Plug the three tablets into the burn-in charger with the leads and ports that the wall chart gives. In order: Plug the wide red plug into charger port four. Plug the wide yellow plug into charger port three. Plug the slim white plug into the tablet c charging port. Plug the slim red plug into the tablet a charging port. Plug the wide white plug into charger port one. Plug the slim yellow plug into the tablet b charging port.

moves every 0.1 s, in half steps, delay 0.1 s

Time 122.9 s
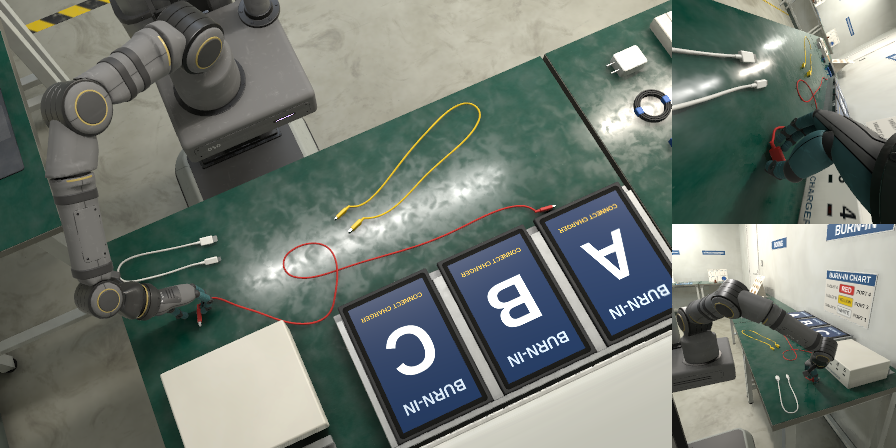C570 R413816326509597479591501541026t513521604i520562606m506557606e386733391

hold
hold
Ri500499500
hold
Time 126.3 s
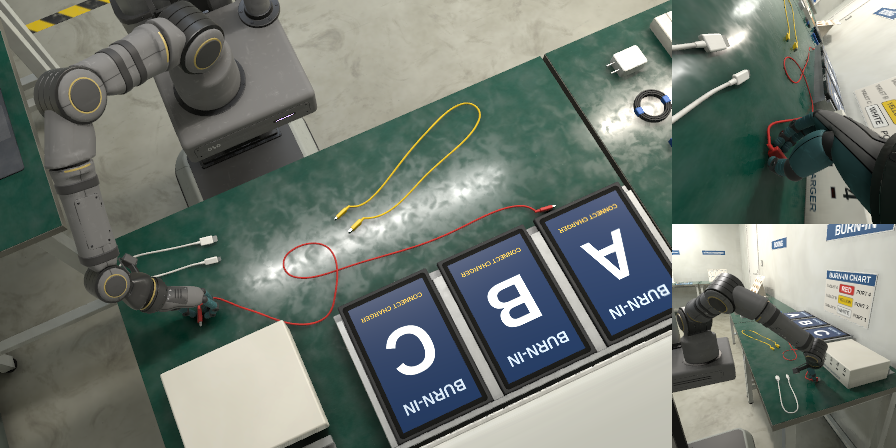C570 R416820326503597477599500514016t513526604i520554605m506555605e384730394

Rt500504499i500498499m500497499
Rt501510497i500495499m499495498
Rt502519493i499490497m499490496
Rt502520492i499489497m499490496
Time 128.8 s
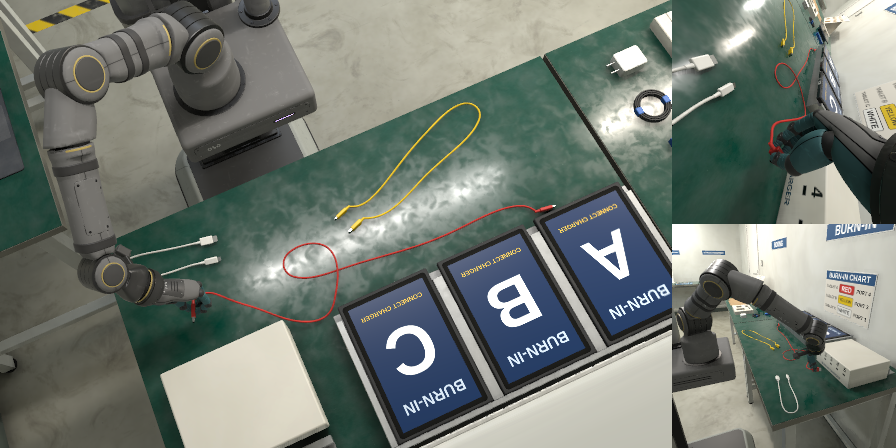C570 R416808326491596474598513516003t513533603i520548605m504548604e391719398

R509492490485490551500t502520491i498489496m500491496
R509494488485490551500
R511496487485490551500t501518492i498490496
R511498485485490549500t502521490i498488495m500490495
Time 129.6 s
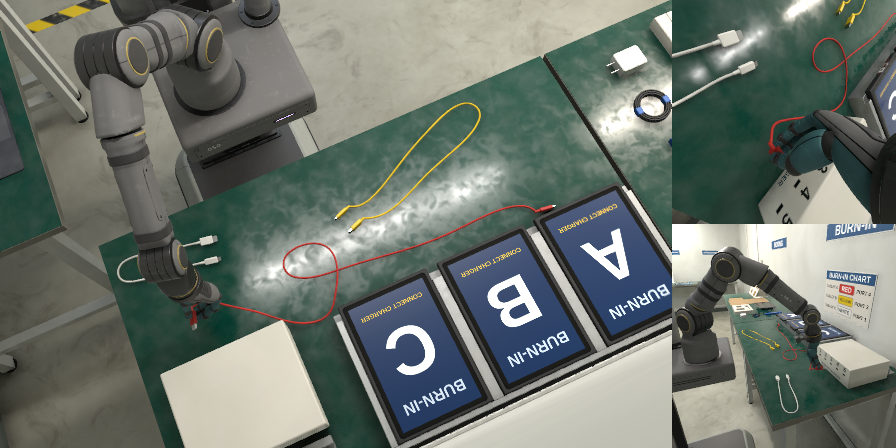C570 R418807322450576458576562520002t513533603i518548605m503547605e411711397

R509508482485490551500i499485493
R509508484485490551500
R509510484485490551500
R509512484485490551500
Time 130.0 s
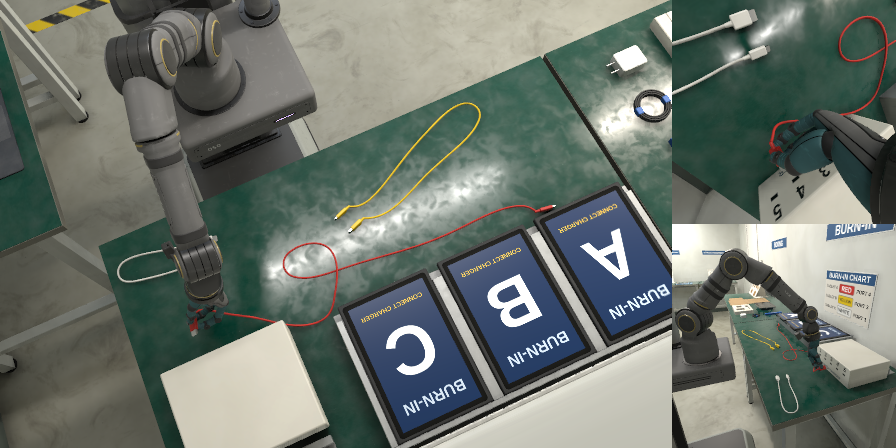C570 R418808319435557451557580518001t514533603i521548605m501546604e423712395

R509512484485490549500
R507514484485490549500t501526486i496484493
R507514486487490549500
R507520484487490547500t500525487
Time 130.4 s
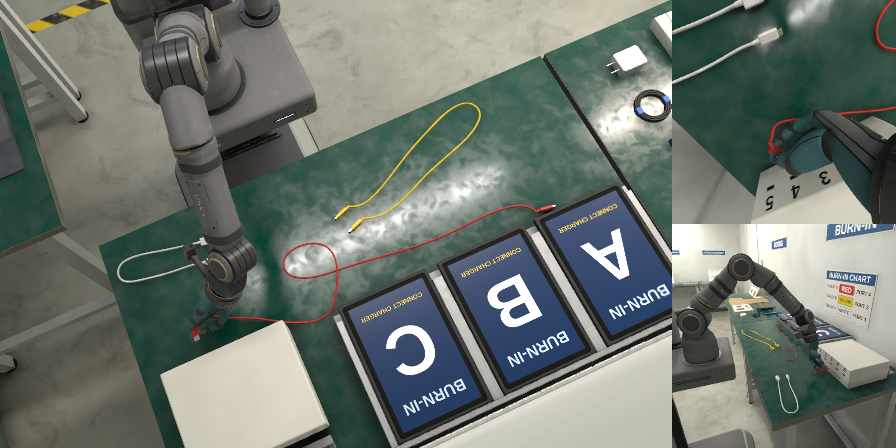C570 R419809317425536444534593514001t514533603i523547605m501546604e434716393

R509522482488490541500t503527486i493487494m504488494
R507518484490492530500t503525488i493489496m504489495
Rt503526487i493489495m502487493
R502504496498498508500t503520492i495490496m498489495
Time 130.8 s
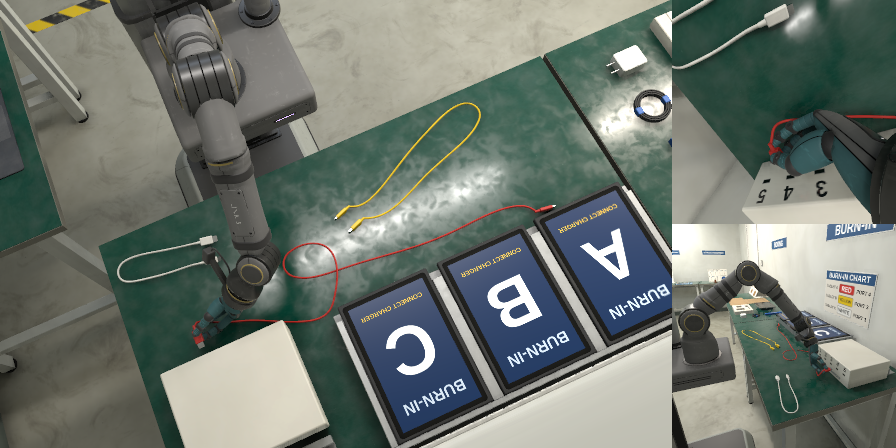C570 R420811314423517439513599510002t513533603i523547605m506548605e442722391

hold
hold
Rt503520491
R498500498502502502500
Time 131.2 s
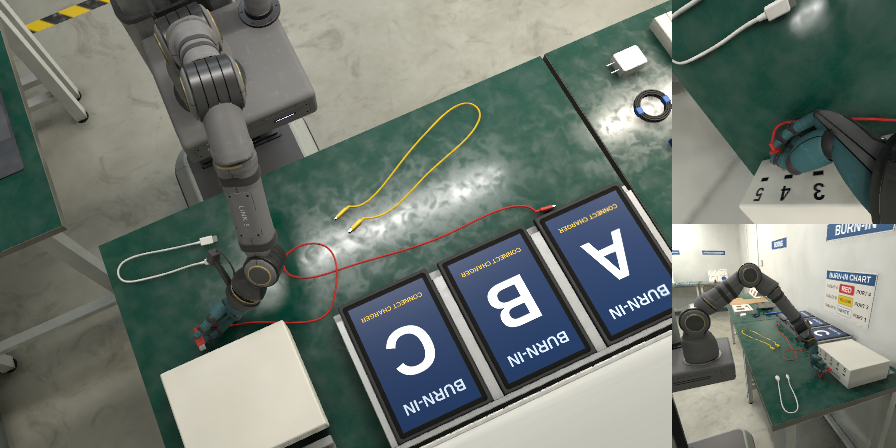C570 R420812314423515438511599510002t513533604i521548605m504547605e443723391

R499500488507508510500
R497502478515516519500
R499502476515516519500
R501502480t503522490i496487495m501489494
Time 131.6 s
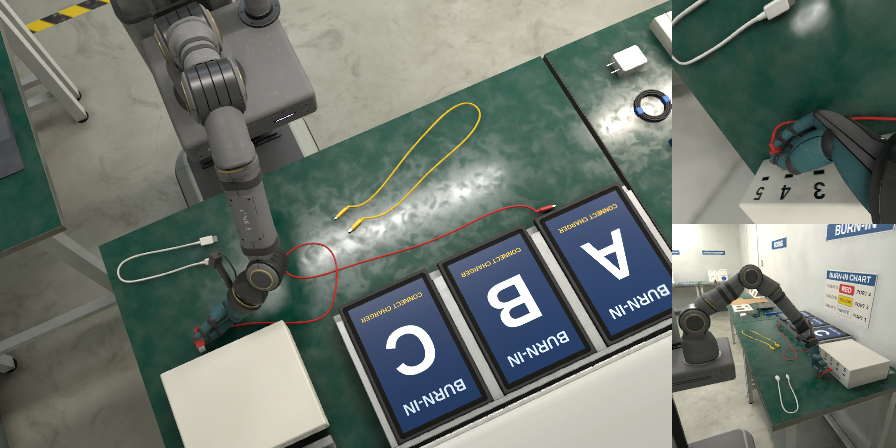C570 R420812312420513442506599513002t513533604i521548605m504547605e443728388

R503500488t503524488i496486494m500488493
R502500494t503523489i496486495m500488494
Rt503520491i497487495m500490495
Rt503520491
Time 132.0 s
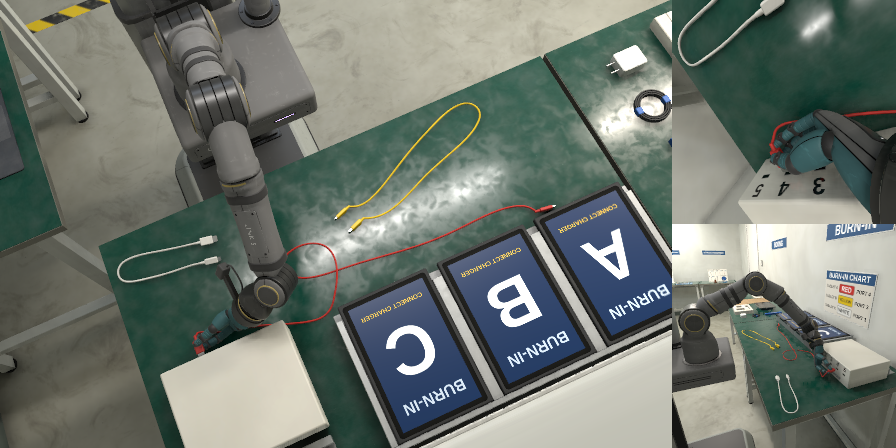C570 R420812310417512446503599516002t512533604i520549606m503547605e443730386

hold
hold
R500498496502502504500
R502500494506504506500
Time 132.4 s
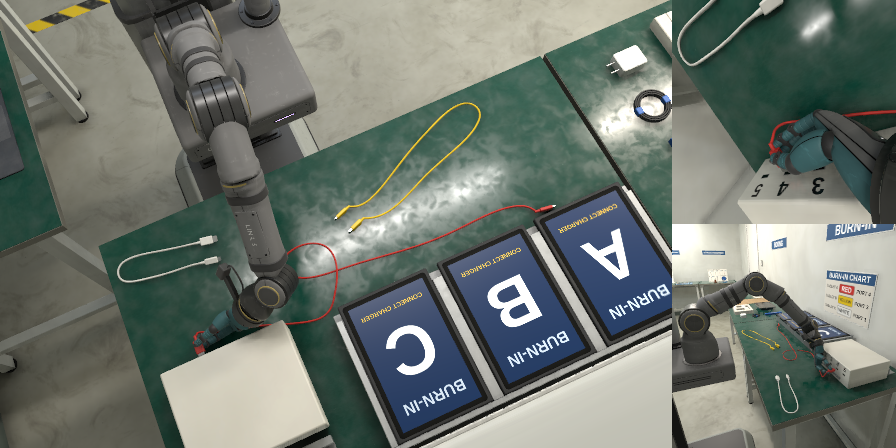C570 R421812310417512445503599516002t513533604i520548606m506547605e443730386

R505500490
R505500490504504504500
R505500490
hold
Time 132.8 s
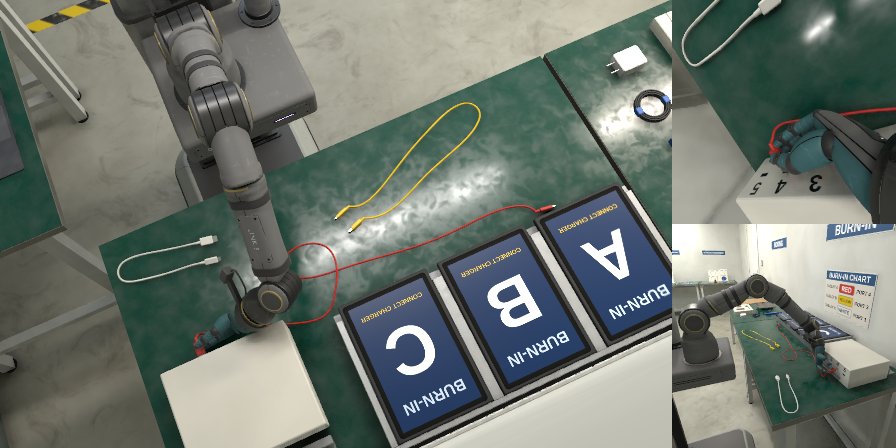C570 R421812309416511447501598519002t513533604i520548606m506547605e444733385

hold
Rt502523489i497486494m498489494
R500498498t502526487i497484493m498487493
Rt503528485i497483492m498486492
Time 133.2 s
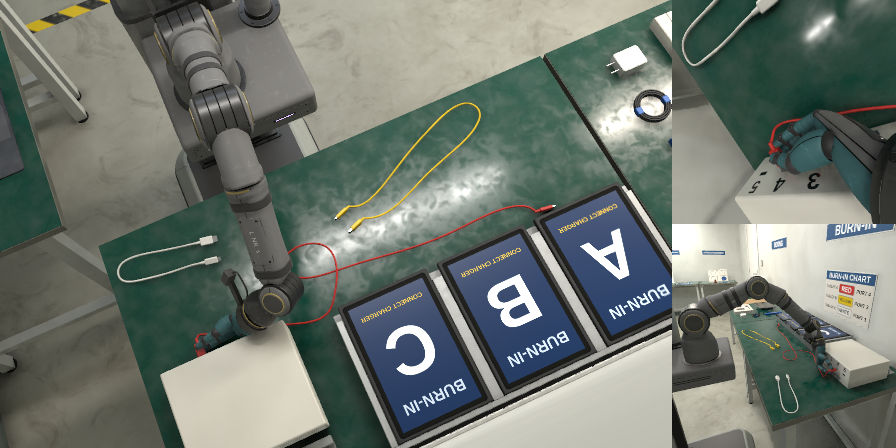C570 R421812309415510448500598519002t514533604i520549606m506547605e444734385

Rt503529484i497482492
R502496492t503530483m497485492
R507494484t504531483m500485491
R511494477i499481491
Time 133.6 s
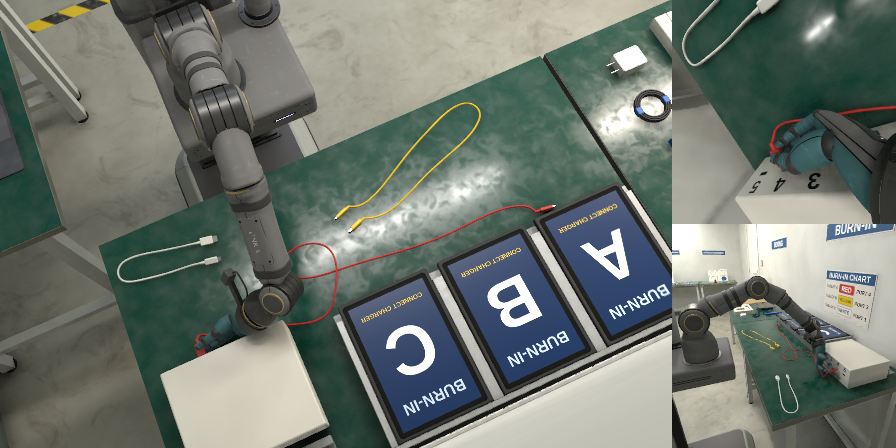C570 R421812308415510448500598519001t514534604i515549606m505547605e444734384

R511494473
R509496474
hold
hold
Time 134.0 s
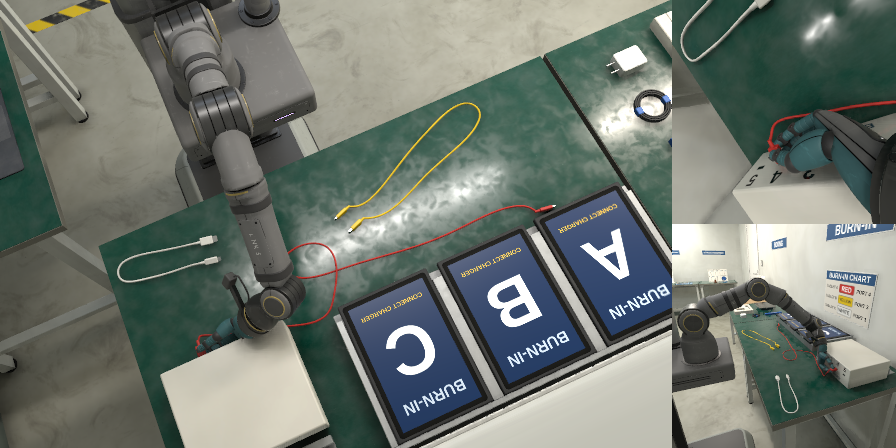C570 R423811306416511447501598519001t516535604i520549606m504548606e444736384

hold
hold
hold
R500500496
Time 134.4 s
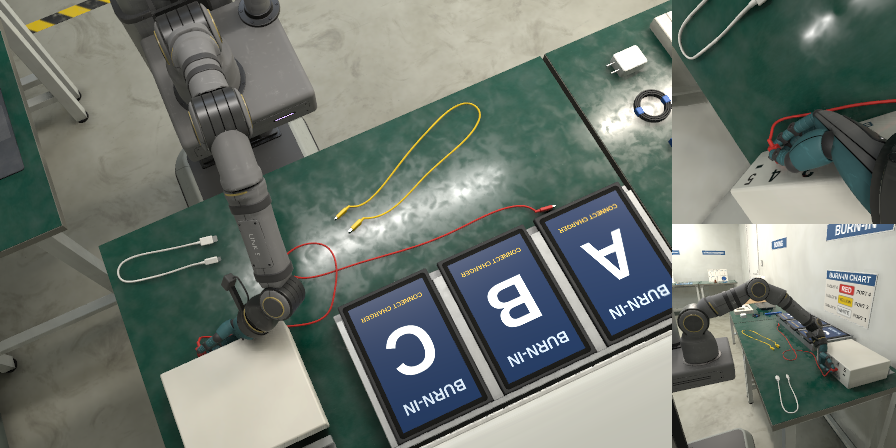C570 R423811306416512447502598519001t517535603i520550606m504548605e443735384

R496502504t500522489i497485494m500487493
Rt500508497i499495498m500495498
R496502504t500499500i500501500m500501500
Rt500499500i501501500
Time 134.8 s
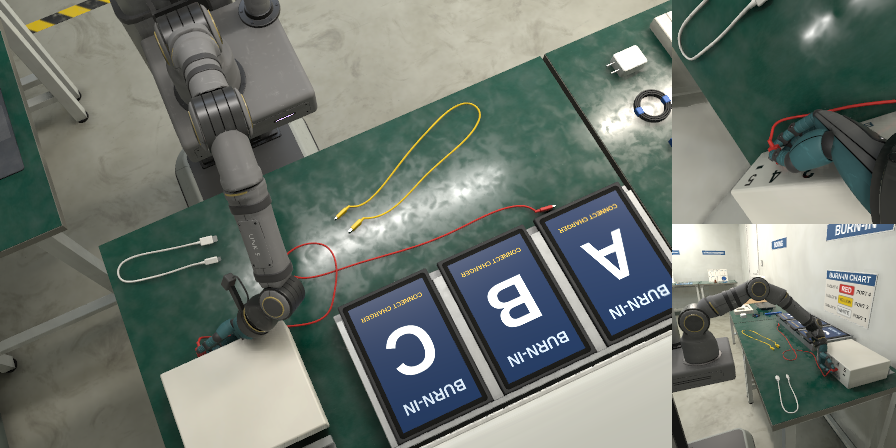C570 R422811306416512447502598519003t516534604i519551606m504549606e443735384

Rt500499500i500502500m500502500
Rt500498500i500502500m500502500
Rt500494500i500505500m500505500
Rt498489500i500506499m501507499
Rt497491500i500504499m501505499
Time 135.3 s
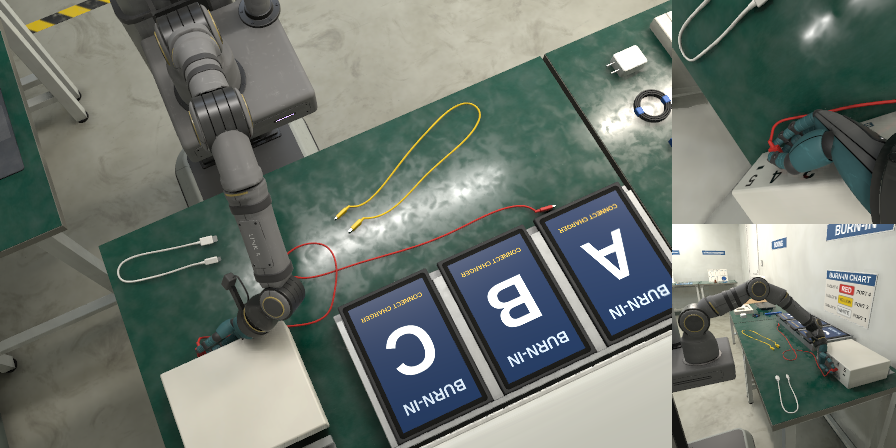C570 R422811307416511448502598519011t516530604i520555606m504553606e444735384

Ri500501499
Rm501501500
hold
R500502502
R509498513
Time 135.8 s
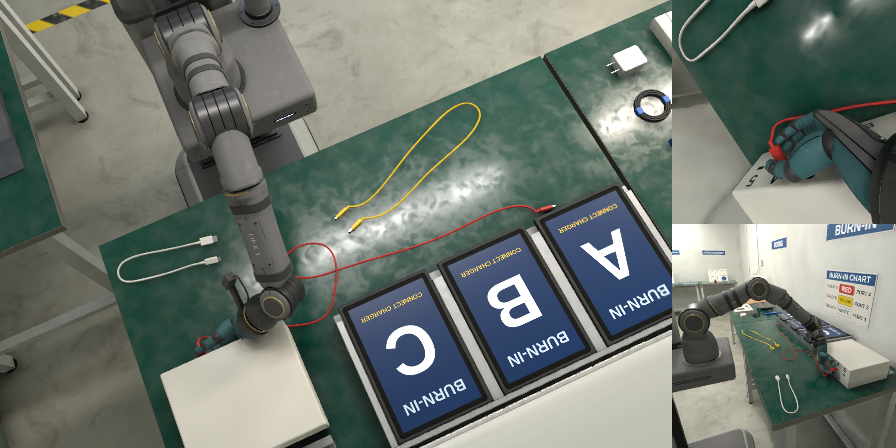C570 R422811307416511448502598519022t514522604i520557605m505557605e444735384

R521494525t499500500
R530484536
R530472540
R518452539
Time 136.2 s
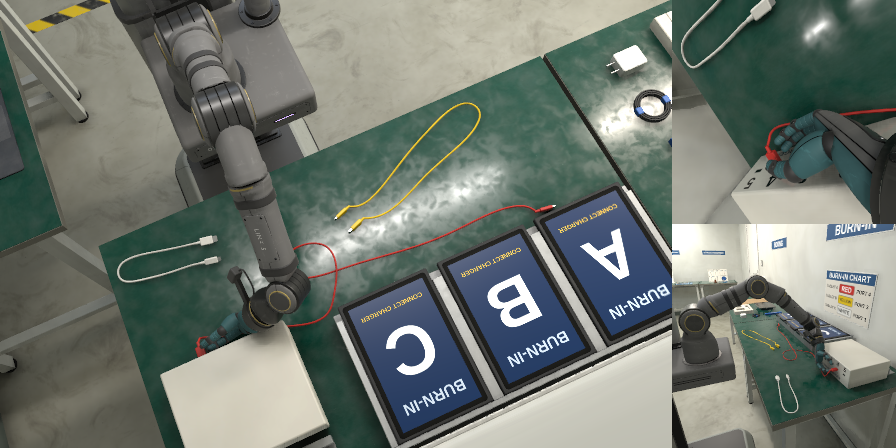C570 R426810311416510447501598519022t513522604i520557605m505557605e446732386

R504432536
R494418532
R488414529
R491434520
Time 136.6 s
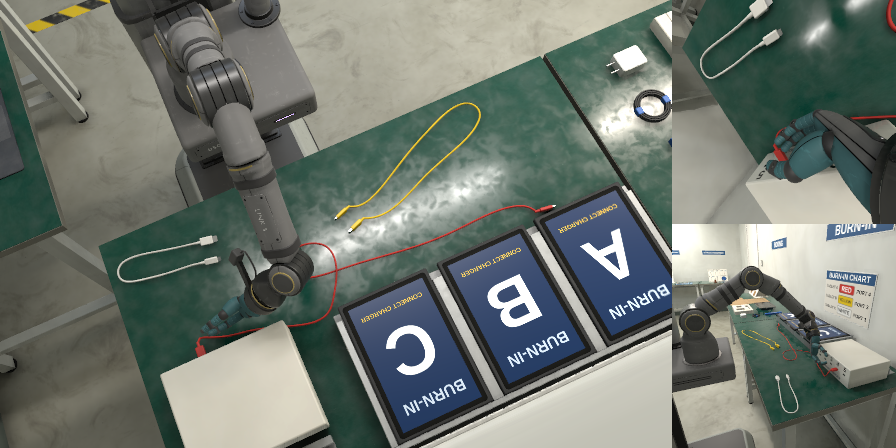C570 R426799316416510447500598518022t513522604i520557605m505557605e444723392

R493460512
hold
hold
hold
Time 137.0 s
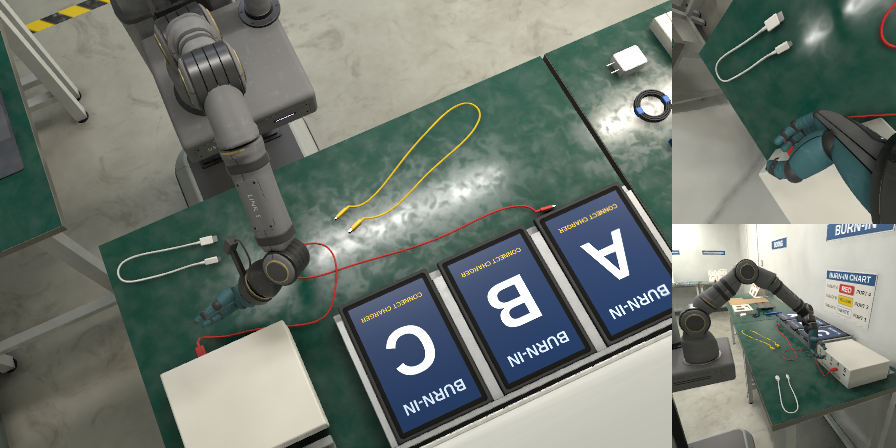C570 R426794317415510448500598519022t513522604i520557605m505557605e443719394

hold
R512500509488504495500t500499500m500501500
R523500517475508489500
R535500526463510482500
R538498530455512478500
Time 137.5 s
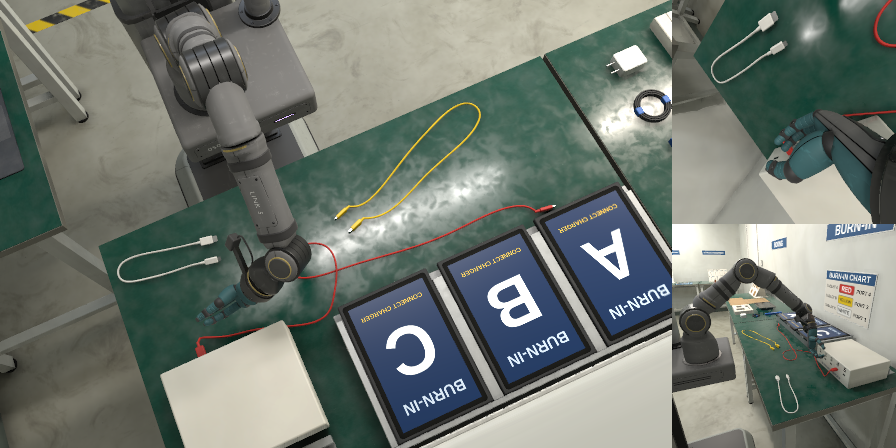C570 R428794319414509449505599509023t513522604i520557605m505558605e444718396

R540498534453512473500
R542498536453512471500
R546500539456512468500
R548498539458512466500
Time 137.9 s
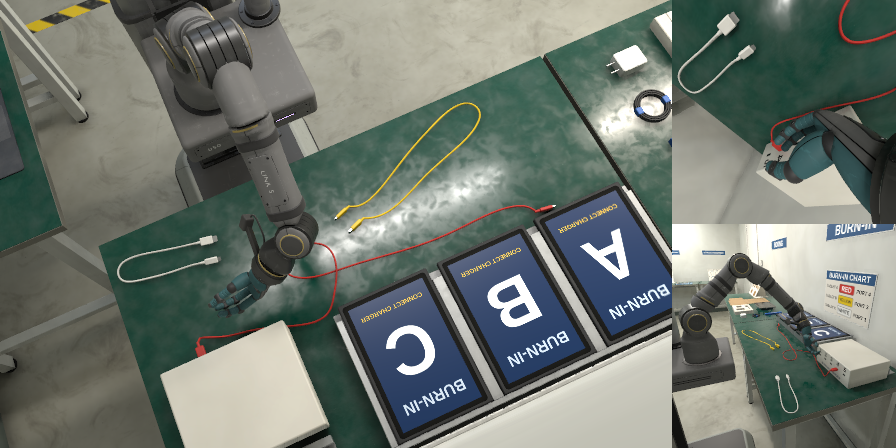C570 R434794324413509452518597485023t513521604i520557605m505558605e447713402

R550498541460512462500
R552496545462510460500i500501500
R556498547464510458500
R557498549466508456500
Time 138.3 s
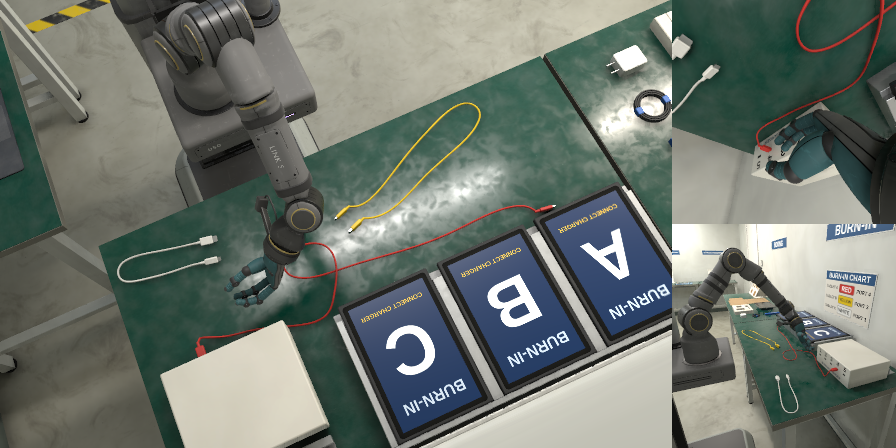C570 R442794331412516454535587464024t513521604i520558605m505558605e447709409

R559500551470508454500
R561500551472508452500
R561502553475508449500
R561504553479510449500
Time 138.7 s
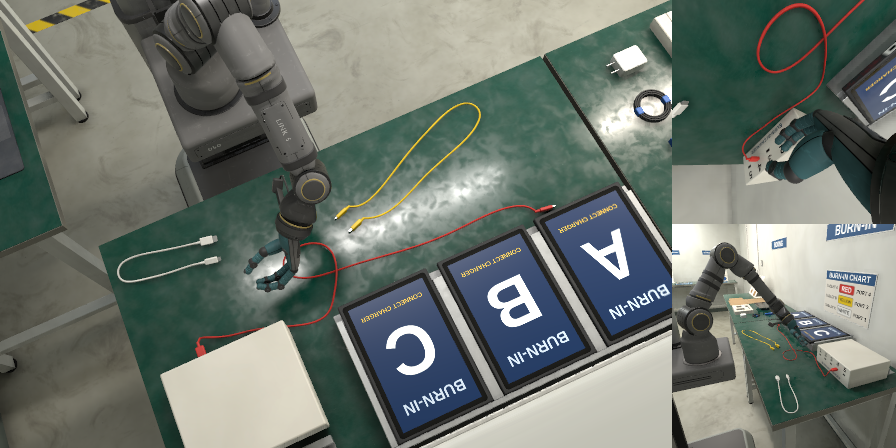C570 R451794338416530454552570450024t513521604i520558605m505558605e446704416

R563506555483510447500
R563506555485510445500
R563508555489508445500
R563508555491508443500
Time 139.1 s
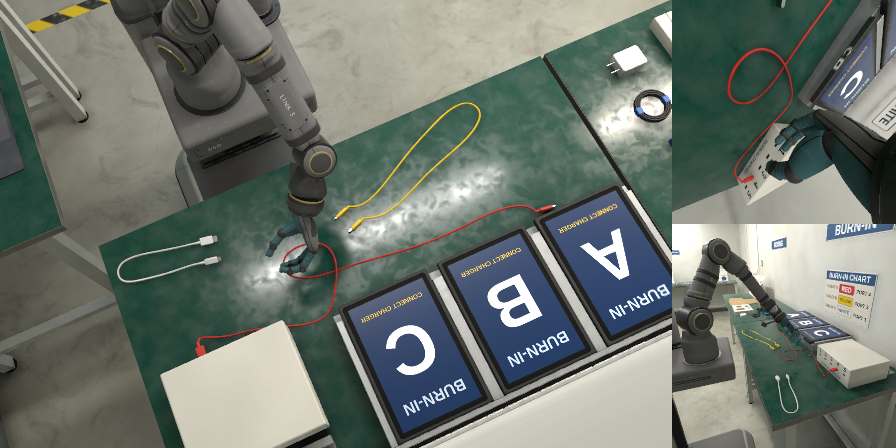C570 R461796347425548455565549442024t513521604i520558605m505558605e444701422

R563512555495508444500
R565514556499508444500
R563516555503510444500
R559518553507510444500
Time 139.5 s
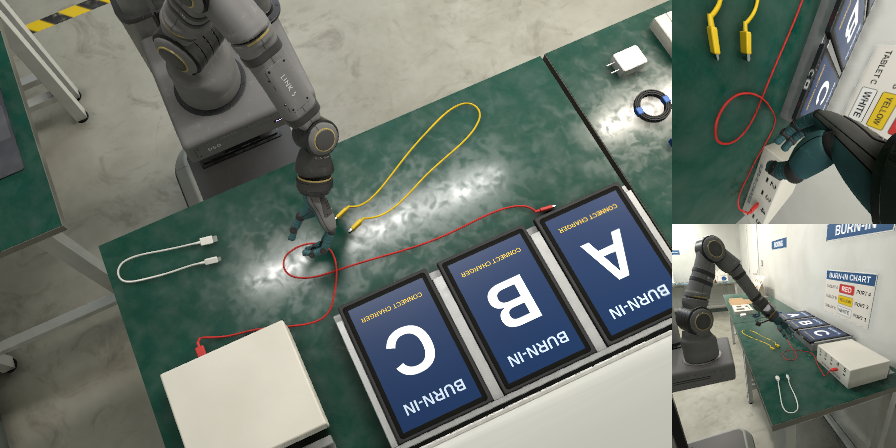C570 R471798355439566456574527439024t513521604i520558605m505558605e442699426

R555520551513510447500
R553524549515510447500
R552526545519512449500
R548528543523512449500
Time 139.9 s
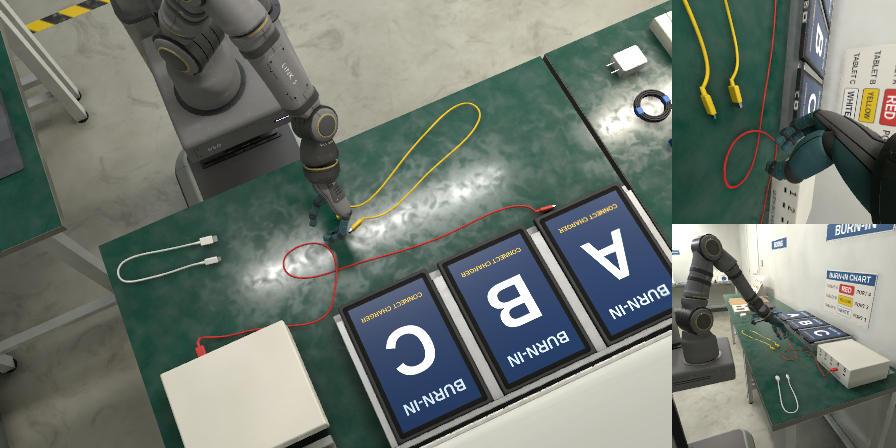C570 R480802363457583464576511436024t513521604i520558605m505558605e440699427

R542530536527514451500
R536534532529514453500
R533542528526512461500
R529550524524510469500
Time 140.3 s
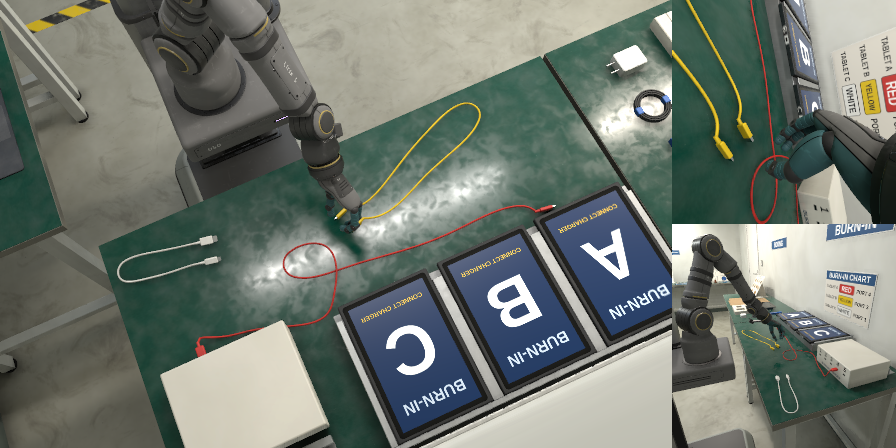C570 R487807368477595477573501431024t513521604i520558605m505558605e441699426

R519542517
R511526511511504489500
hold
hold
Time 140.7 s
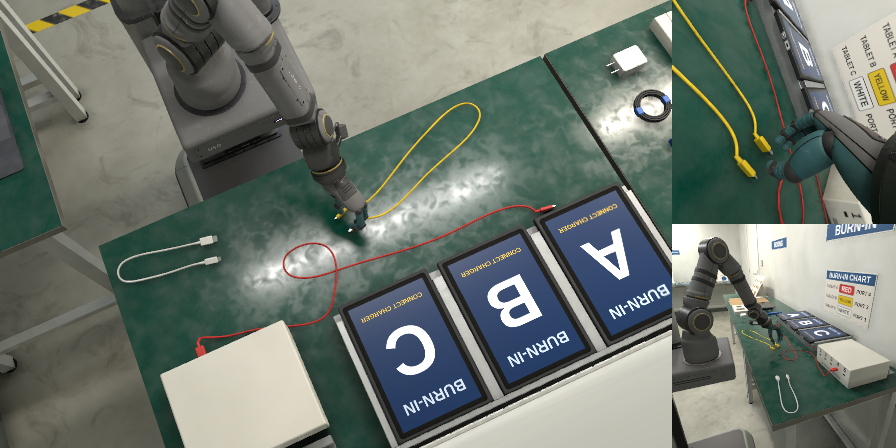C570 R490813371484597485571500429024t513521604i520558605m505558605e443701422

hold
R500500498
R502502498t500501500i500497500m500498500
R516512495500502500500t500503500i500498500
R530524494t501511498i500494499m500495499
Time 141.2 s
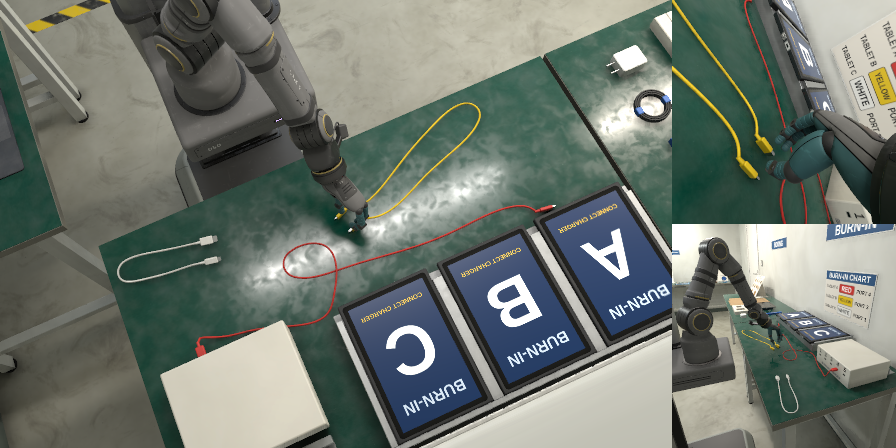C570 R490813371484598485571500429023t513522604i520557605m505557605e444701422

R530534494t500501500i500499500m500499500
R522536495t501507499i500495499m500496499
R510532497t499497501i500500501m500499500
R504524498t500501500i500499500
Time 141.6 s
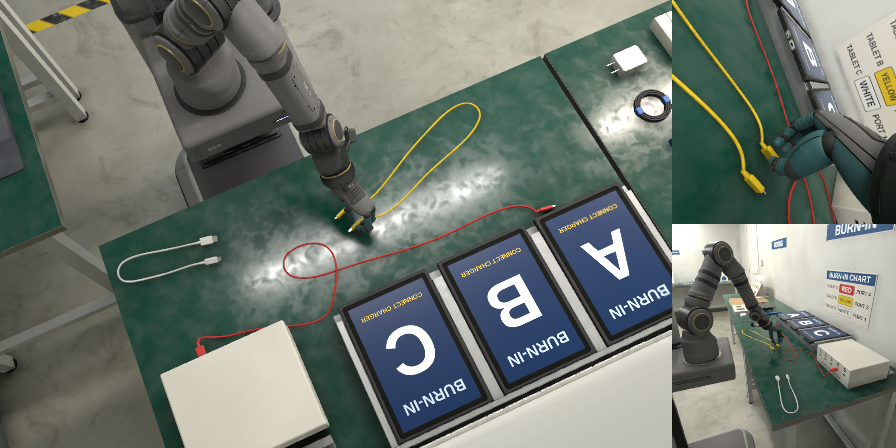C570 R494817370484598485570501429013t513528603i520553605m505554605e448705418

R500516498t501510497i499495498m500494498
R500510500t500501500i500499499m500500501
Rt501509498i499495499m500496499
Rt501514495i499492498m499494498
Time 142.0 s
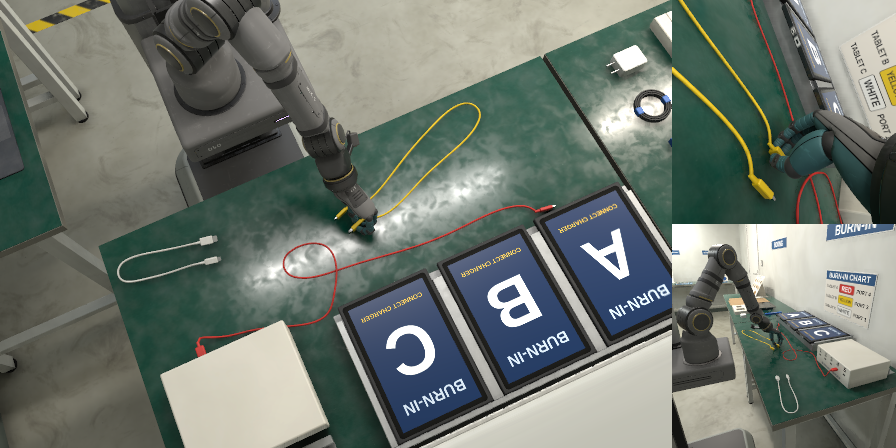C570 R494820370484598485570500429007t513531603i519551604m506551604e450706417

Rm499493497
Rt502516493i499490497m499492496
Rt502517492i499489496m500491496
Rt502519491i498488496m500490496
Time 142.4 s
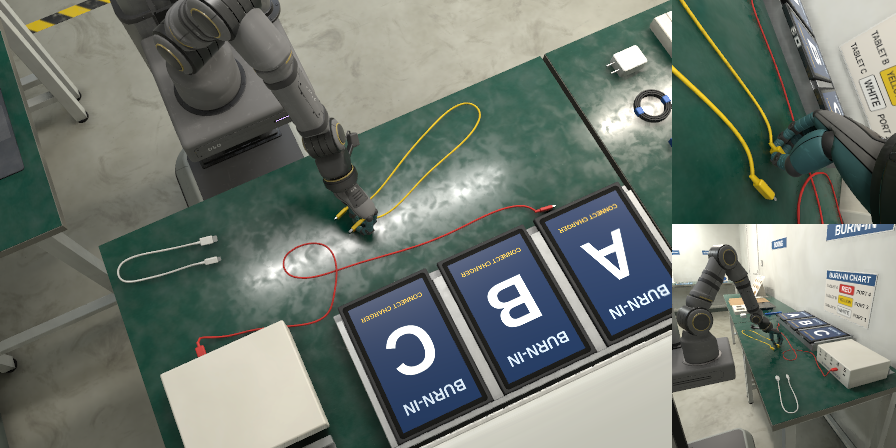C570 R494820370484598485570500429003t513534602i519549604m505549604e449706416

R498498500
R498494500t502520491
R498490498i498488495m499490495
R500482498
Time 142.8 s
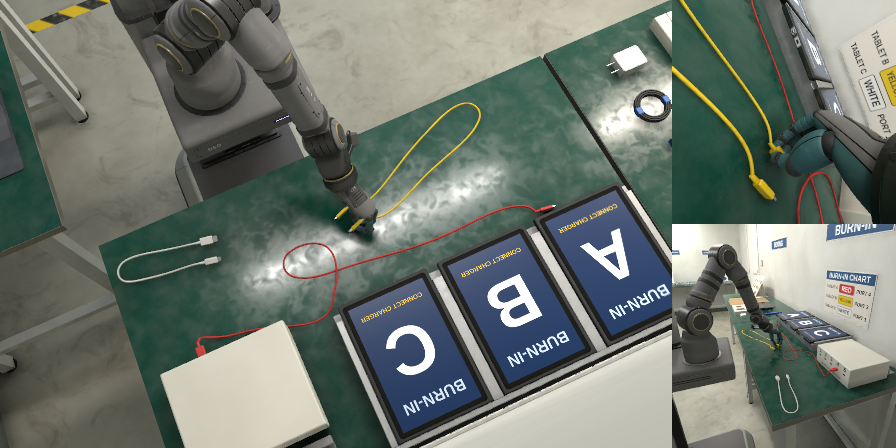C570 R494820370484598485570500429002t513534603i519549605m506549604e449706417

R500472498
R500460500
R498446500
R498438498
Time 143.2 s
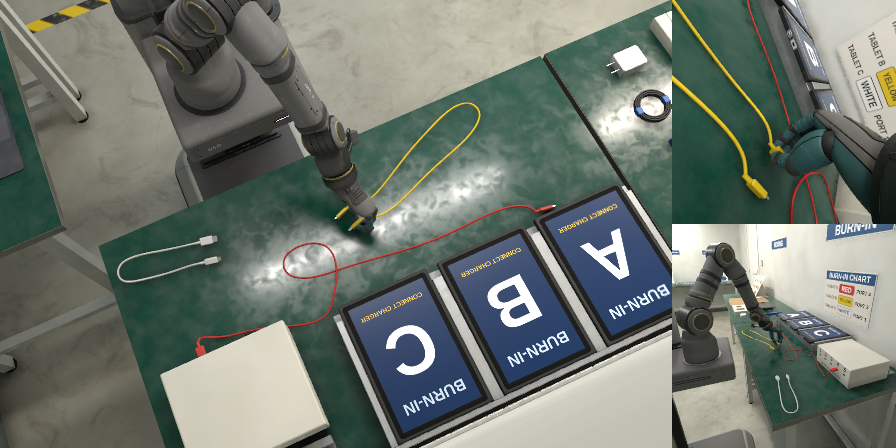C570 R494816370484598485570500429002t513534603i519549605m505549604e447703420

R498448498
hold
hold
hold
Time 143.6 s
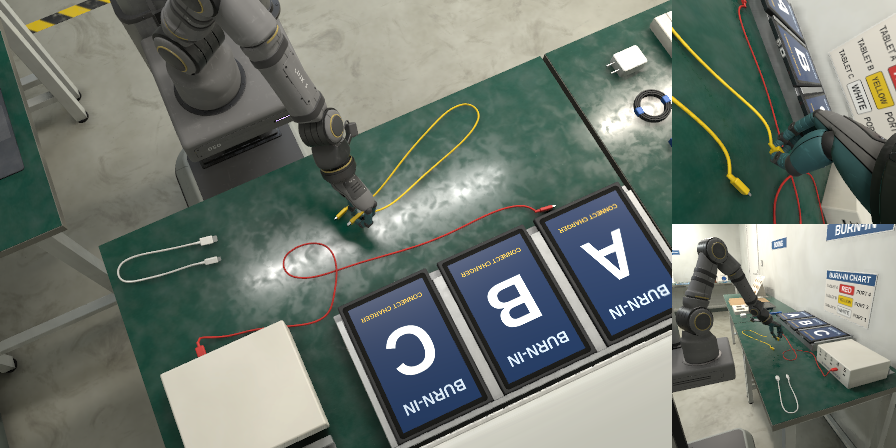C570 R494809370484598485570500429002t513534603i519549605m505549604e444701424

hold
hold
R500498500
hold
R498492498496498506500t503522489i498486494m499489495
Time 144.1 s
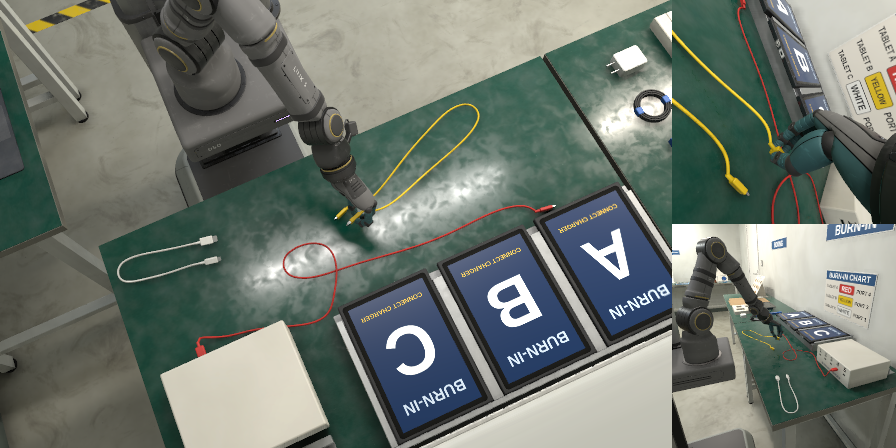C570 R494808370484598485570500429002t513534603i519549605m505549604e444700424

R494484494487492515500t503524488i498484493m499487494
R487478489479486527500
R481478485474482537500
R471480478474480543500
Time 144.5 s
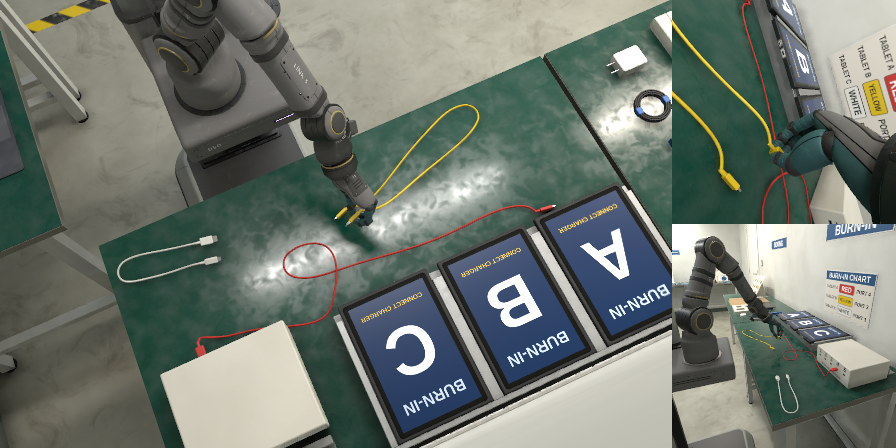C570 R493806369476594476574502432002t513533603i521547605m505549605e443700426

R463484472475482547500e509502511
R456486468477482549500
R450488463479482551500
R444490459483482551500
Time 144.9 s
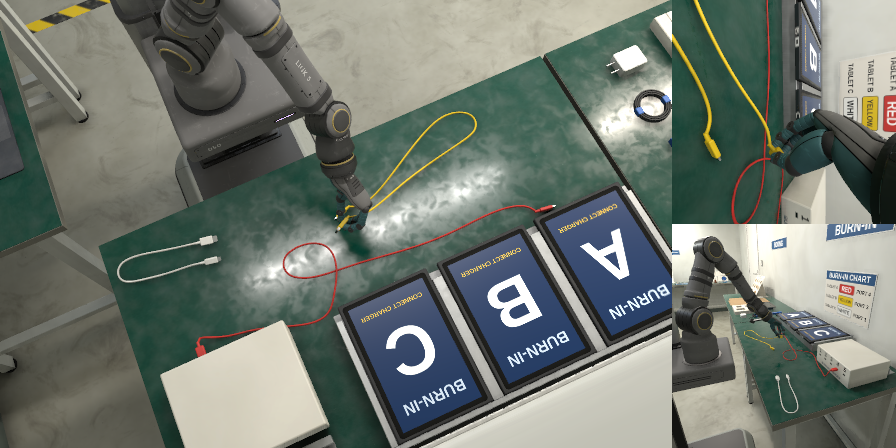C570 R486803364457582462578512439002t513533603i522547605m505548605e445700427

R438492455485482553500
R435496450489484553500
R429498448491484554500
R425498446495486554500
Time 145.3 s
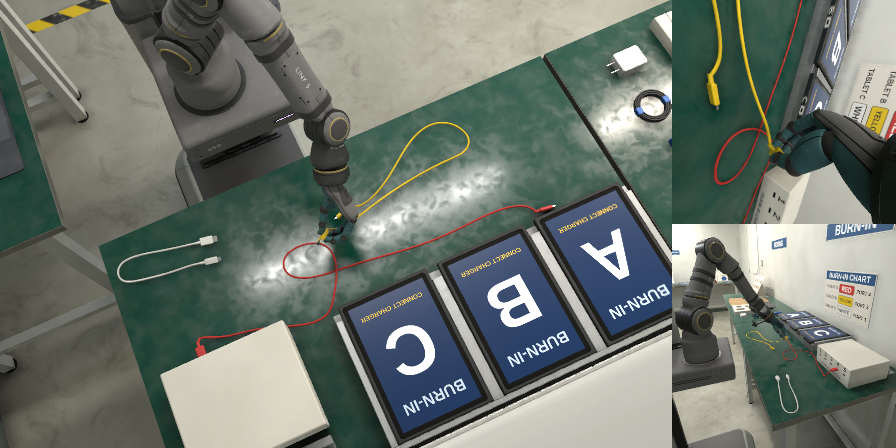C570 R477802357441565452578530445002t513533603i522547605m505548605e446701426

R423498444497486554500t504525487
R421500442501488556500
R417502442505488556500
R417506442509488555500
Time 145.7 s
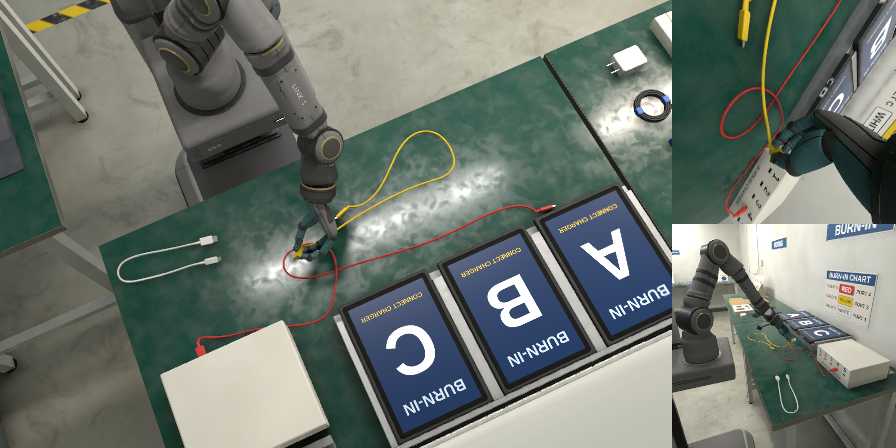C570 R465802349429546448570550449002t513533603i522547605m505548605e448703422

R419506442513488555500
R419508442515490553500
R421508442519490553500
R423510442521490551500
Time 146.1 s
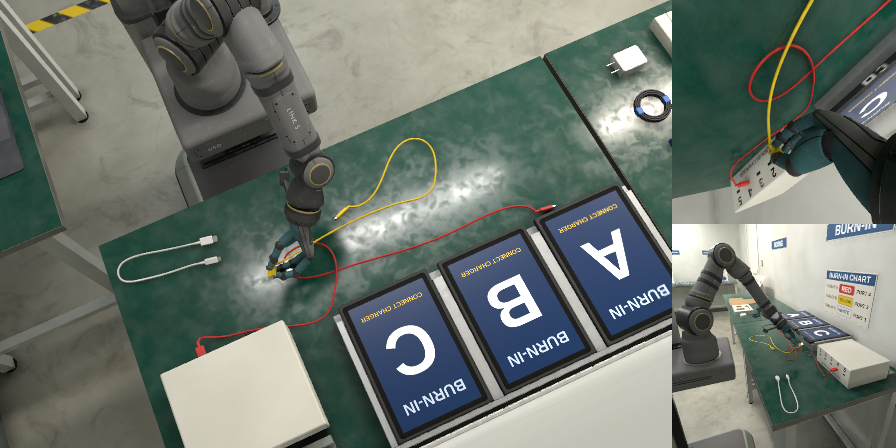C570 R453802340421529446556571457002t513533603i522547605m505548605e450707416

R425512444525490549500
R429514446528490548500
R433514448532490546500
R437516451534490546500
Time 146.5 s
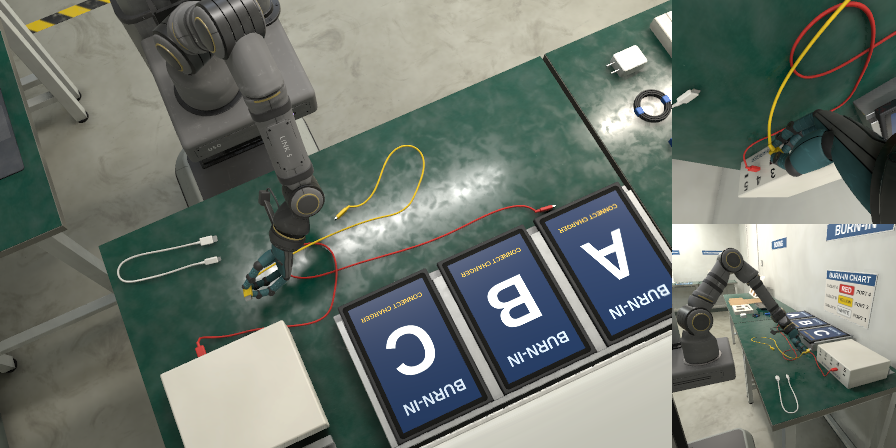C570 R442804332418516445537588470002t513533603i522547605m505548605e451711409

R440516453538490544500t505525487i495485493
R448518457540492540500
R454518460542492538500
R462526460538492532500
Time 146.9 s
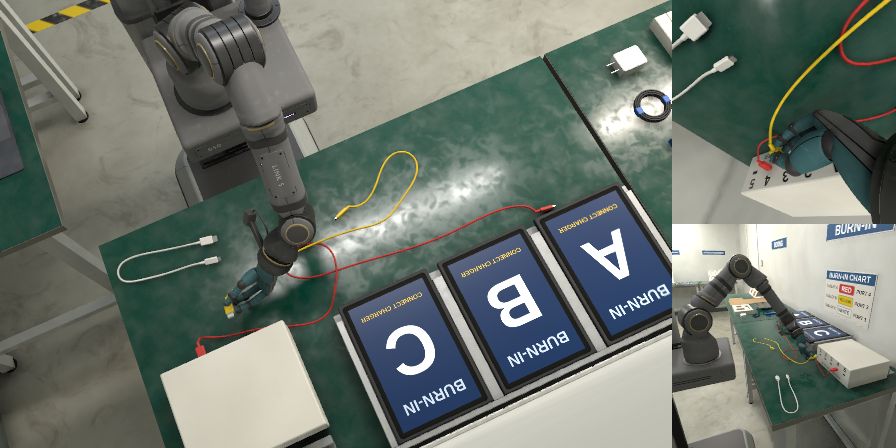C570 R434806325418509444518598490002t514533603i519548605m505547604e450717401

R468536454531494524500
R476538459521494515500m499490495
R484528469
hold
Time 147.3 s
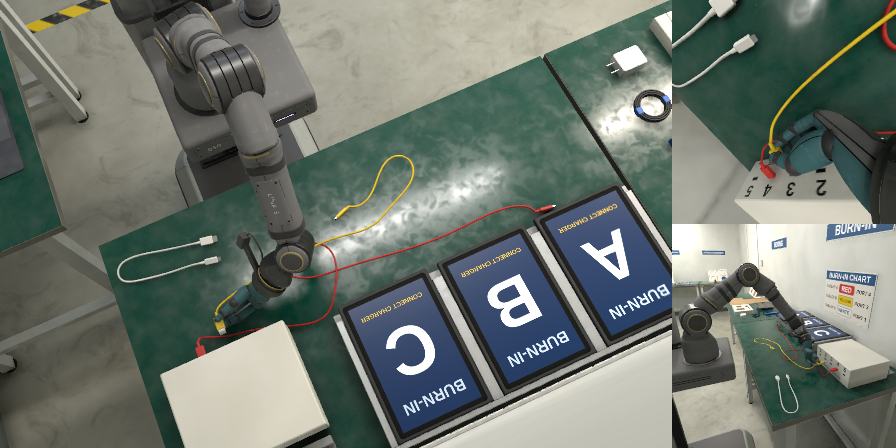C570 R430811319418508443507600504002t514533603i519548605m504547604e450724393

hold
hold
hold
R505500488508502504500
R507502478514504509500
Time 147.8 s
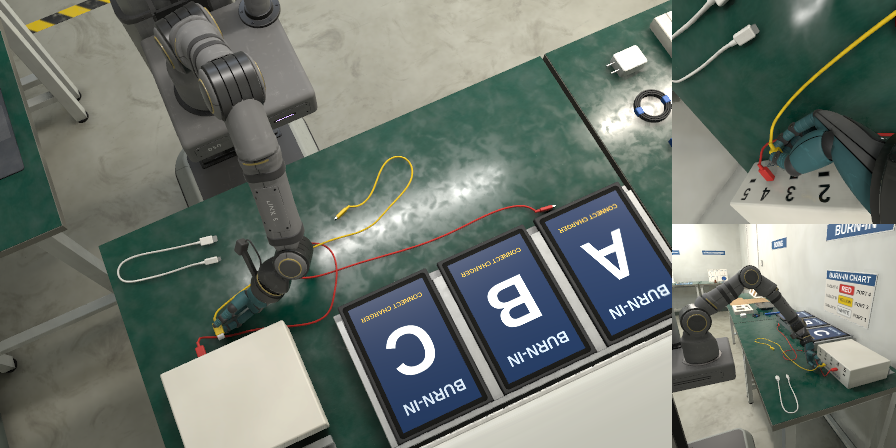C570 R429812318419508442506600505002t514533603i519548605m504547604e450725393

R509502472515504511500
R507502474
R507500482
Rt502525487
